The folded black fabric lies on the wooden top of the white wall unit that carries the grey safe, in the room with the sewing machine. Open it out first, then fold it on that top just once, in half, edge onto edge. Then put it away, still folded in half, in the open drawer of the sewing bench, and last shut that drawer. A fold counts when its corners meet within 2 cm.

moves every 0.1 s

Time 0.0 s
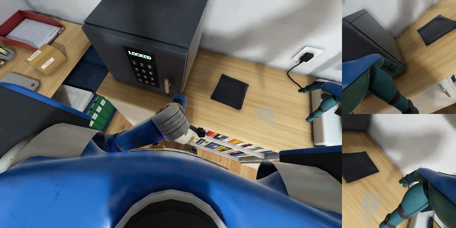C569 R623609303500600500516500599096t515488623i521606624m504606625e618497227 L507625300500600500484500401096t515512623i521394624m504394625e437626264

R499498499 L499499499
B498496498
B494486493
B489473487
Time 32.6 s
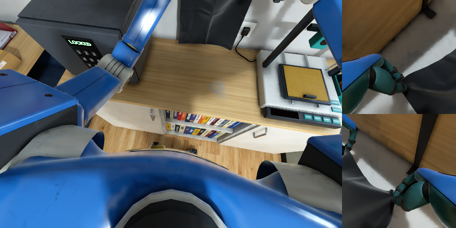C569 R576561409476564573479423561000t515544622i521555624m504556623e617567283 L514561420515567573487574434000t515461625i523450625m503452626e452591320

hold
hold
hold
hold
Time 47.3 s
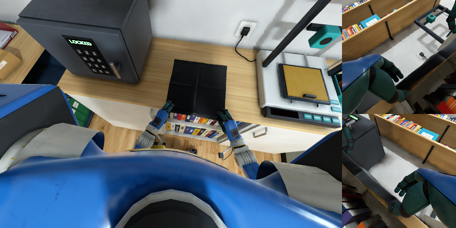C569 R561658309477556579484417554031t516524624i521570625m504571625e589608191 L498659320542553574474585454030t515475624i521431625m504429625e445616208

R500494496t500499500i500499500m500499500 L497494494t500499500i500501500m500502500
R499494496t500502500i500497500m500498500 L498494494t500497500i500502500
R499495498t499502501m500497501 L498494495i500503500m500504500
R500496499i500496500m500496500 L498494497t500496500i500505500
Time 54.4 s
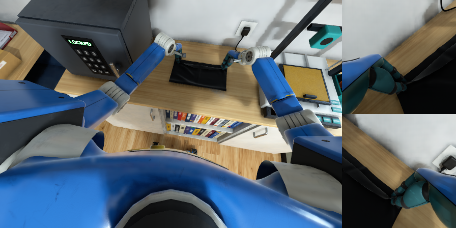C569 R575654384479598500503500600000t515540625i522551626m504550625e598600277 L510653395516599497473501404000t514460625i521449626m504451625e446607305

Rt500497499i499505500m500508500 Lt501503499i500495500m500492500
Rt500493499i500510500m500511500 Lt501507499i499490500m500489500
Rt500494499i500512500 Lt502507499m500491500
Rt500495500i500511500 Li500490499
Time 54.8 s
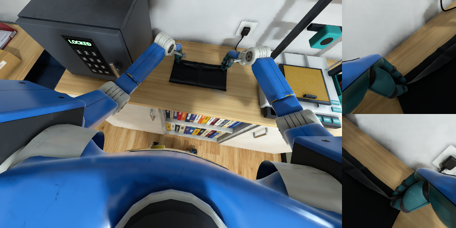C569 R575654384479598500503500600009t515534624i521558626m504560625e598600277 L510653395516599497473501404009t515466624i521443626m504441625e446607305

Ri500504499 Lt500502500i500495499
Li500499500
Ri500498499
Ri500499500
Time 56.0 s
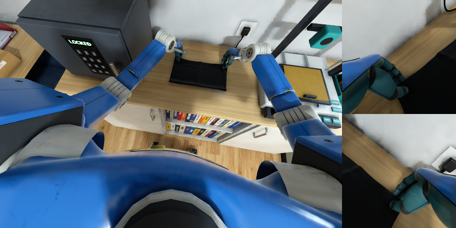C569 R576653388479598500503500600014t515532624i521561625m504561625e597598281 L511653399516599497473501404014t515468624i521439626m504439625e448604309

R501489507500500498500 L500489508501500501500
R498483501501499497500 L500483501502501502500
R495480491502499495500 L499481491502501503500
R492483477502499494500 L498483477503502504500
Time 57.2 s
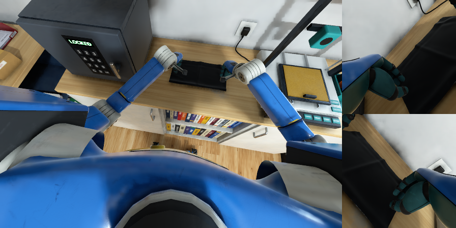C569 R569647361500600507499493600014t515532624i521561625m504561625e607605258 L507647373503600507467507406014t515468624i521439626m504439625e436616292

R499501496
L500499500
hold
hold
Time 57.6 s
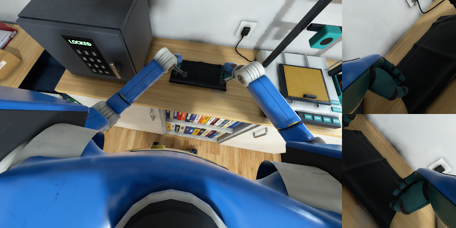C569 R568648359500600507499493600014t515532624i521561625m504561625e607605257 L507648372502600507467507406014t515468624i521439626m504439625e435616291

R499500499 L499500499
R499503499 L499503499
R499508499 L499509499
R499512499 L499513499
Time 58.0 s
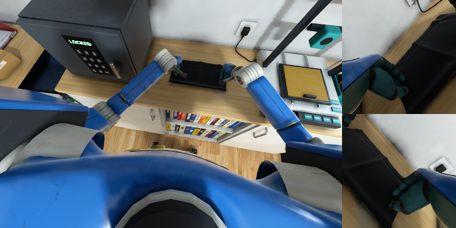C569 R568651359500600507499493600014t515532624i521561625m504561625e606606257 L507651372502600507467507406014t515468624i521439626m504439625e436617291

R499513499 L499513499
R499510499 L500509499
R499505499 L500505499
hold
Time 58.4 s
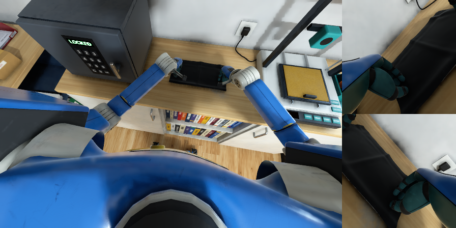C569 R568655359500600507499493600014t515532624i521561625m504561625e605607256 L507654372502600507467507406014t515468624i521439626m504439625e436617290

hold
hold
R499499498 L498499498
R498499492 L497499491
R497499483 L496499483
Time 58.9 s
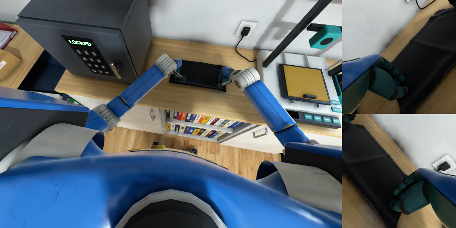C569 R568655357500600507499493600014t515532624i521561625m504561625e605607255 L507655370502600506467507406013t515468624i521439626m504439625e435618288

R495499473 L495499473
R494499466 L494500465
R493500463 L493500461
R493501463 L493500462
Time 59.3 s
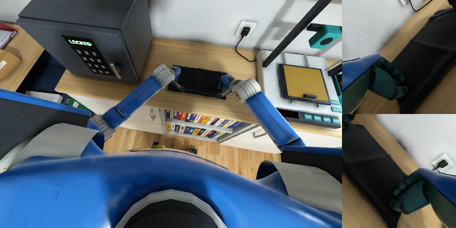C569 R566655345500600508499492600013t515533624i521561625m504561625e607608245 L505655357503600507467507406013t515467624i521439626m504439625e431621279

R493501463 L493501463
R493501463 L493501464
R493502463 L493501463t500502501
R493502463t500497501 L493502462t500503501
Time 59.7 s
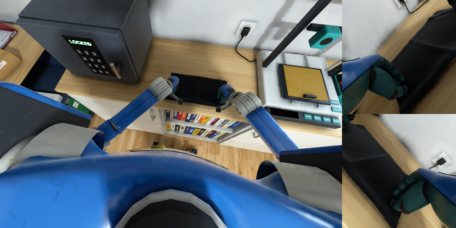C569 R563655330500600508499492600011t515535624i521561625m504561625e608609232 L502655342503600507467507406011t515465624i521439626m504439625e427623268

R493502463 L492502462t500504501
R494502464t500495501 L493502463
R495502470 L494502470t500505501
R496503478t500494502 L496502478t500506501
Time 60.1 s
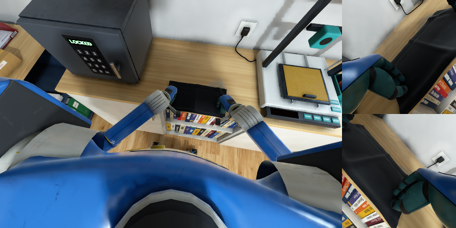C569 R561655318500600508499492600012t515534624i521561625m504561625e608608221 L500655329503600507467508406011t515465624i521439626m504439625e423624257

R498503488t500494502 L497502488
Lt500506502
R500503499t500493502 Lt500506502
Rt500492501
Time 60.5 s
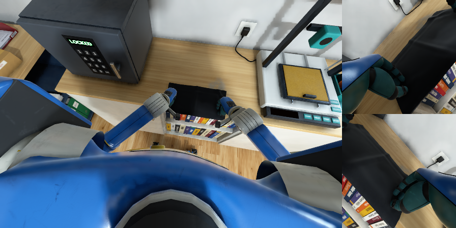C569 R561655316500600508499492600012t515534624i521561625m504561625e608607218 L500655327503600507467507406013t515467624i521439626m504439625e422624255

hold
Rt501492501 L500503500t500506501e494498510
Le485494522
Lt501506501e480489531
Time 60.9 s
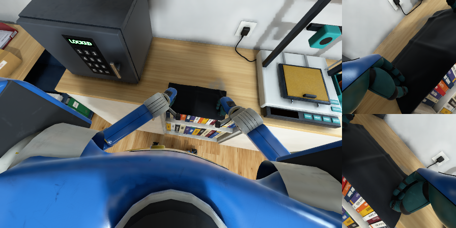C569 R561655316500600508499492600014t515532624i521561625m504561625e608607219 L500655327502600507467507406013t514467624i521439626m504439625e419623259

Rt500493502 Le479487533
R500501498501500500500t501479501i500513500m500513500 L498501499501500500500t502519500i500488499m500488500e482488525
R500497495503499500500t501475500i500514500m500514500 L498497496503501499500t502524500i500486500m500486500e487492509
R500494491508498501500t501476499 L497493493508502496500t501524499e486495491
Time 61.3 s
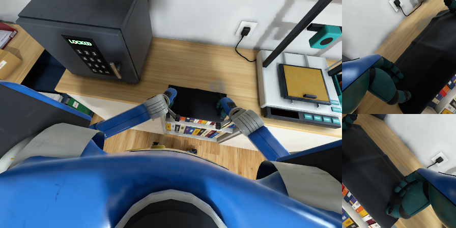C569 R561654315500599510498490599045t516513625i521573625m504573625e608607216 L500654326503599510466510406042t516485625i521428625m504428625e413619267

R499490489514497502500t500491499 L496490489513502494500t500516499m500495500e482496478
R499490485518496502500t499505500 L495491485516503492500t499498500
R500494484520495502500t499510500 L494495483518503492500t499490501
R500500483520495502500 L494500483519504491500
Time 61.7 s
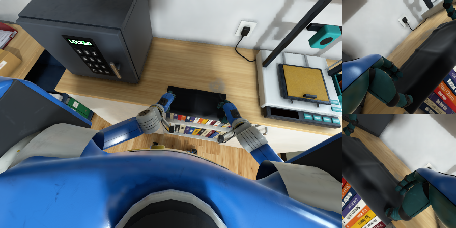C569 R561651311495594534493466594045t515515624i521575625m504575625e606603201 L498651322514594531465534413046t515486625i521425626m504425625e405617256

R500503484520495502500t500505500 L494503484519504491500t500494500
R500504484520495502500 L494504485519504491500e491492455
R500505484520495502500 L494505485519503491500e498493456
R500507486520495503500 L494508486519503491500e499494466
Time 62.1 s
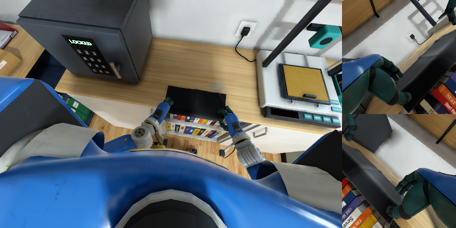C569 R561653305489581557489442580042t516518624i521575625m504575625e591602184 L496653317527580554467560427042t515482624i521425626m504425625e401614239

R500511488521495503500 L495511488519504492500e499496483
R500513492520495502500 L497514492518504492500e497499505
R500515495519495502500 L498516496517503492500
R500514498516496502500 L499514498516503493500
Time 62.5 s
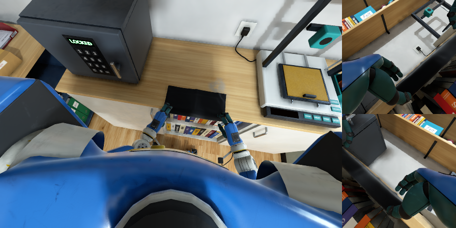C569 R561658303482562576486422561042t516518624i521575625m504575625e571608181 L496658314537561570471579446042t515482624i521425626m504425625e401613238

R500510499512497502500 L500509499512503494500
R500506499507498501500 L500505499507502496500
hold
hold
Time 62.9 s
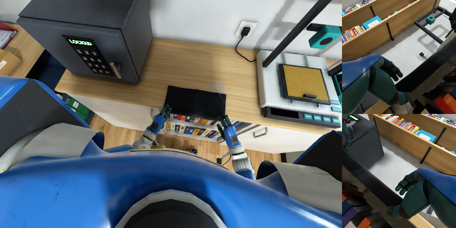C569 R561660303479555581486417553042t516518624i521575625m504575625e566611184 L496660314542553574474585454042t515482624i521425626m504425625e401614244

hold
hold
hold
R501499501 L501500500
hold
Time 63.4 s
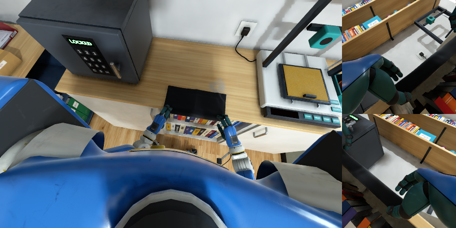C569 R561660303479555581486417554042t516518624i521575625m504575625e567611184 L496660314541553574474585454042t515482624i521425626m504425625e402614243

hold
hold
R498502501507500502500t499496500i500504500m500504500 L499501500505501497500t500503500i500496500m500497500
R497504502513500503500 L499503501511501494500
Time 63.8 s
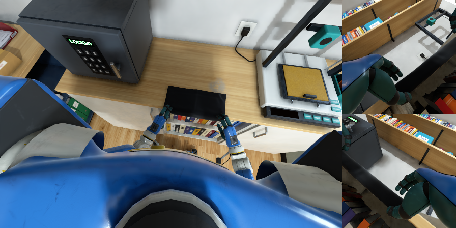C569 R561661303478550584487413549046t515517624i521577625m504577625e566612185 L496661314543549576475587458045t515483624i521423626m504423625e402614245

R498506503516500504500e490515522 L499505503513502492500m500497500
R500506505516500505500t500499500e500514525 L500505505513502492500
R503504507516500505500e507514528 L500504508514502492500
R504503509516500504500e510514530 L501503509513501492500
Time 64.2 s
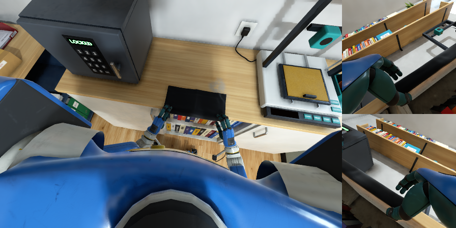C569 R561662306476528593493404528049t515515624i521579625m504579625e564618195 L496662317550528582485596476049t515485624i521421626m504421625e408618252

R504501511510500502500e508510523 L501501511508501495500
R503499512t500501500e505505514 L502499511t500498500i500501500
R501496507t500505500i500497500m500499500e502501505 L501496508t500499500m500502500
R500496501500500500500t500503500i500496500m500496500e501500500 L499496502m500501500
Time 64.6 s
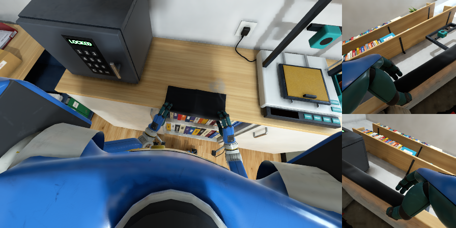C569 R562662309476522594494403522046t515517624i521577625m504578625e566621201 L496662320551523583488597481047t515484624i521422626m504422625e411620256

R500496496t500504500i500498500m500498500 L498496497t500495500i500503500m500501500
R499496493i500497500m500496500 L499496493t500496500i500505500m500505500
R499495492t500503500i500498500m500499500 L499495492i500503500m500502500
R499495492t500507499i500495499m500498499 L498495491t500496500i500505500m500504500
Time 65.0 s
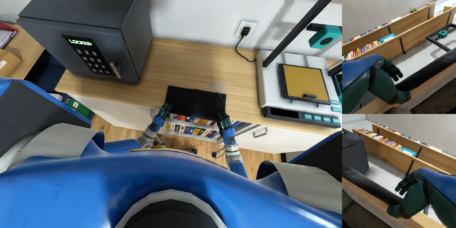C569 R562660307476522594494403522039t515520624i521574625m504575625e566620199 L496660318551523583488597480039t516480624i521426626m504425625e410619255

R499494492t500501500i500499500m500499500 L498495492t500498500i500502500m500501500
R499494492t500504499i500497500m500498500 L498495492t500494499i500505499m500502500
R499494493t500502501i500497501m500496501 L499494493t499496500i500504500m500505500
R499494494t500503500i500496500m500496500 L499493494t499496500i500505500
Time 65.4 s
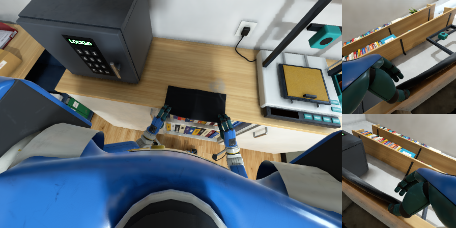C569 R562658304476522594494403522031t515525624i521570625m504572625e566619196 L495658316551523583488597480029t515475624i521431625m504429625e408618253

R499493495t500503500i500495500m500495500 L499493495t500497500m500505500
R499492496t500504500i500495500m500495500 L499492496t500499500i500501500m500501500
R500493497i500496500m500495500 L499493498t501495499i500504499m500502499
R500493498t500503500i500495500m500495500 L499493499t500496500i500505500m500505500
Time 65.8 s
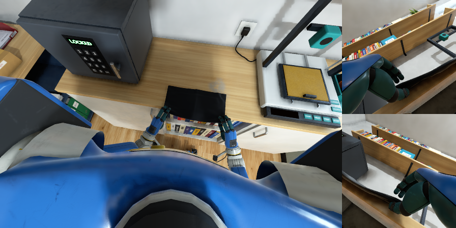C569 R561656303476522594494403522022t516528624i521565625m504565625e566617193 L495656314551523583488597480022t515471624i521435625m504433625e406617252

R500494500i500499500m500498500 L500494500
R500496501t500504499i500497499 L500495501t500498500m500504500
Rt499502500i500499500m500498500 Lt500498500i500502500m500501500
R500498501t500502500i500497500m500499500 Lt500493498i500505498m500501499
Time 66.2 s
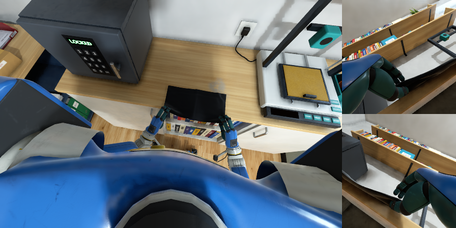C569 R561655303476522594494403522016t515531624i521562625m504563625e566617193 L495654315551523583488597480015t516468624i521439625m504437625e405617252

Rt500506498i500495499m500497499 Lt501489497i500508498m500503499
Rt500501500i500499500m500499500 Lt501490497
Ri500502500
Ri500503501 Li500503499m500502500
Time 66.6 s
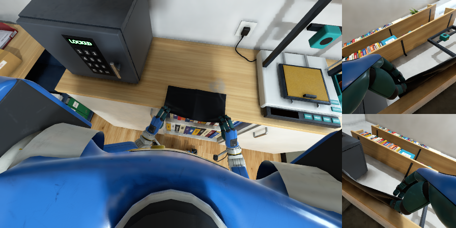C569 R561654304476522594494403522013t515533624i521561625m504562625e566617193 L495654315551523583488597481003t516460622i521444624m504440624e405617252

Lt499500500i500501499m500501500
Rt500499500 Lt499502501i500501500
Lt499503501i500499500m500499500
Lt500503502i500499501m500499501
Lt500503501
hold
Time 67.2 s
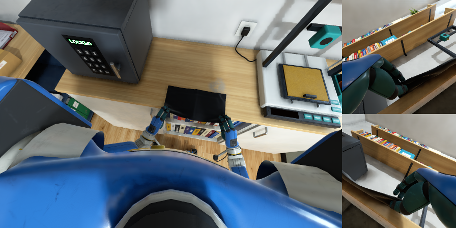C569 R561654304476522594494403522015t515532624i521562626m504562625e566617193 L495654315551523583488597481008t515464624i521443625m504440625e405617252

hold
hold
Rt500502501i500496500m500497500 L501497499
Rt500504501i500494500m500495500 L501495499t500502500i500498500m500499500
Rt500504500i500494500m500495500 L500496497t500505501i500494501m500496500
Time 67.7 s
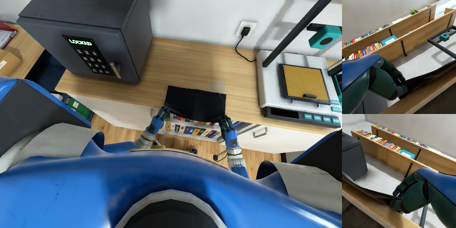C569 R561654304476522594494403522009t515534625i521557626m504558625e566617193 L495653314551523583488597481010t515466624i521442625m504439625e405617252

Rt500506500i500494500m500495500 L499500496t500508501i500491501m500494500
Rt500506500i500494500m500495500 L499502495i500492500m500494500
Rt500505500i500493499m500495500 L500502496
Rt500506500i500493498m500495500 Lt500502500
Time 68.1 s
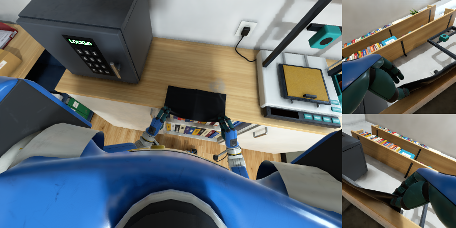C569 R561654304476522594494403522000t515538625i521552626m504553626e566617193 L495654313551523583488597481025t515473624i521433625m504433625e405617251

Rt500508499m500494499 L500499501
Rt500504499i500497499m500496500 L500499504
Rt501510497i499493498m500498499 L501499506t500498500
Rt501515495i498489496m500496497 L501500506t500494499i500502500m500501500
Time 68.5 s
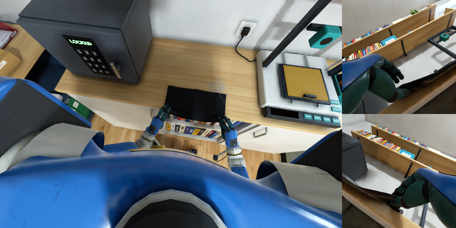C569 R561654304476522594494403522000t515538626i522551626m504550626e566617193 L495654315551523583488597481025t515472624i521433625m504432625e405617252

Rt502519493i498487495m500495497 L501500506t500497500i500503500m500504500e503502500
L501500504t500497500i500502500m500501500
L501500502t500501500i500502500m500502500
Lt500497499i500503499
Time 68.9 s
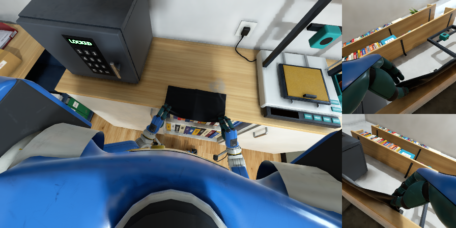C569 R561654304476522594494403522000t515538626i521551626m504550625e566617193 L496655316551523583488597481019t515469624i521436625m504435625e406617252

Lt500501500i500499500m501500500
Lt500497500i500501500m500501500
Lt500493498i500503499m500502499
Lt501491498i500506499m500503499
Lt500504501i500499501m500500501
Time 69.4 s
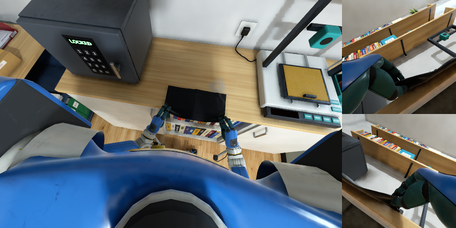C569 R561654304476522594494403522000t515538626i521551626m504550625e566617193 L496655316551523583488597481009t516463623i521440624m504437624e406617252

Lm500499501
hold
hold
hold
Lt500497500i500503500m500503500
